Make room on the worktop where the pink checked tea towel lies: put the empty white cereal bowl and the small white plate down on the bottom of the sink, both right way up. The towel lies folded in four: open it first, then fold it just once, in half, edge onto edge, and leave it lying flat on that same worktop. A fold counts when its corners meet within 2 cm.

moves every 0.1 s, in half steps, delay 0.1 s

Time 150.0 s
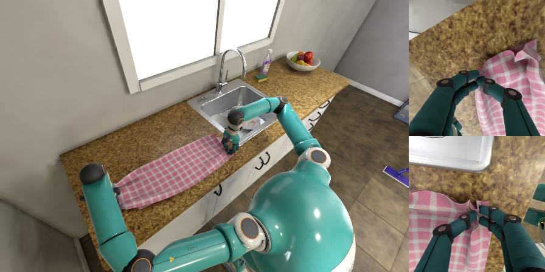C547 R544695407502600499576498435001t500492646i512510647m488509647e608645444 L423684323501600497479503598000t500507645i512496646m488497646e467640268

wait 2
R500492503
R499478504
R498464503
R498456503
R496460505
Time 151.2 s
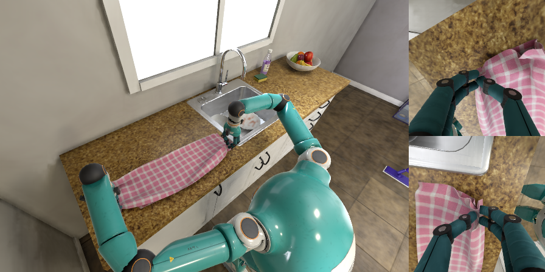C547 R544683408502600499576498435000t500492646i512509646m488509647e607640443 L423684323501600497479503598000t500507645i512496646m488497646e467640268

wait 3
R501514498
R502528497
R504538495e506510505
R504540495e506510505
R504532495e502514504
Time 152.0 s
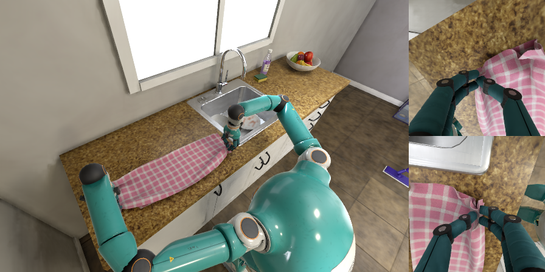C547 R544689407502600499576498435000t500492646i512509646m488509647e608642444 L423684323501600497479503598000t500507645i512496646m488497646e467640268

R500522497
R500516500
R500510500
hold
hold
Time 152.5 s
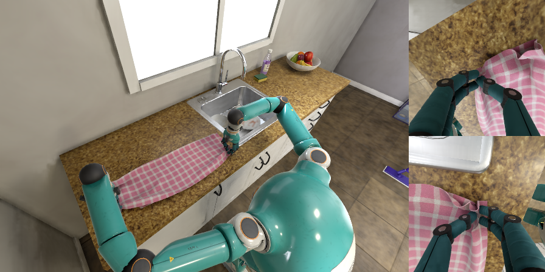C547 R544694407502600499576498435000t500492646i512509646m488509647e608645444 L423684323501600497479503598000t500507645i512496646m488497646e467640268

hold
Rt500523487i500483492m500481491
Rt500507495i500494497m500494496
Rt500494499i500504500m500503499
R500504500t500492500i500505500m500505500
Rt500492500i500506500m500506500
hold
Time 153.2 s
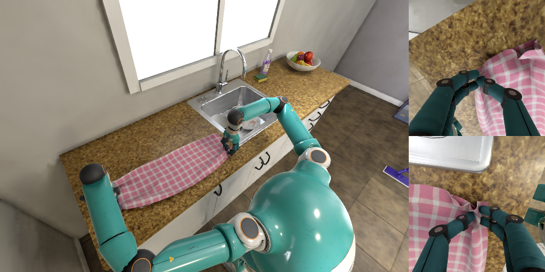C547 R544695407502600499576498435008t500487645i512513646m488512646e608645444 L423684323501600497479503598000t500507645i512496646m488497646e467640268

Rt500498500i500501500m500502500
hold
Rt500503499i500498499m500498499
Rt500509497i500494498m500493498
Rt500514494i500490496m500489496
Ri500491497
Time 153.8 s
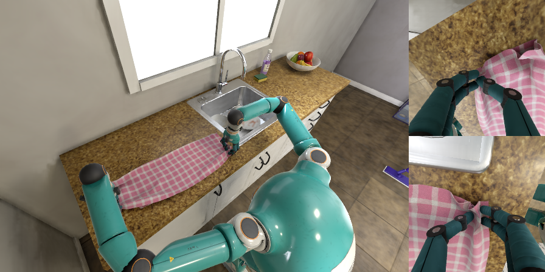C547 R544695407502600499576498435006t500488644i512512645m488512645e608645444 L423684323501600497479503598000t500507645i512496646m488497646e467640268

Rt500506498i500495499m500494499
Rt500502500i500498500m500498500
Rt500499501i500500501m500500501
R502496501t500499501
R500492503t500498501i500501500
R500490503i500501500m500501500
R502490501i500501501
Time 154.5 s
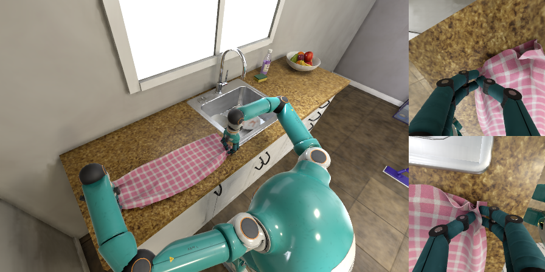C547 R545694407502600499576498435003t500490644i512510645m488510646e608645444 L423684323501600497479503598000t500507645i512496646m488497646e467640268

R502494501t500499501
Rt500499501
Rt500499501m500501501
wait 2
Rt500498500i500502500m500501500
Rt500495500i500505500m500504500
Rt500493500i500507500m500507500
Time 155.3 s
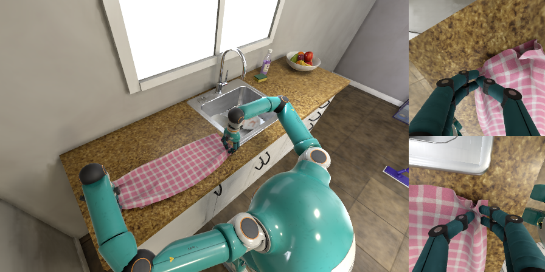C547 R545693407502600499576498435008t500487645i512512646m488512647e608644444 L423684323501600497479503598000t500507645i512496646m488497646e467640268

Rt500494500i500506500
hold
hold
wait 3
R499500502
R500498503
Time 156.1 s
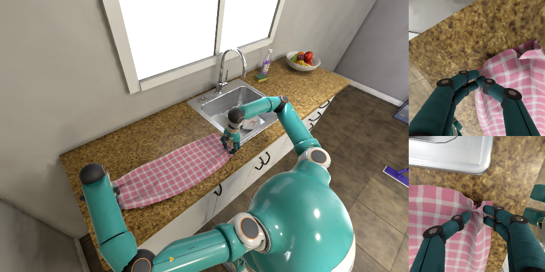C547 R545693407502600499576498435022t500480645i512519646m488519647e608644444 L423684323501600497479503598000t500507645i512496646m488497646e467640268

R504496505
R505494506
R504494508
R502496504
R502498501
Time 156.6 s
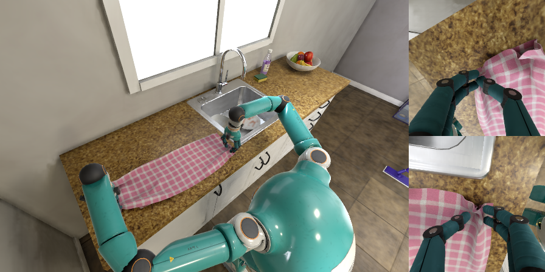C547 R546691409502600499576498435022t500480645i512519646m488519647e610644445 L423684323501600497479503598000t500507645i512496646m488497646e467640268

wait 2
Rt500503500i500497500m500496500
Rt500505500i500495500m500495500
Rm500495500
Rt500505500i500495500m500495500
Rt500505500i500495500m500495500
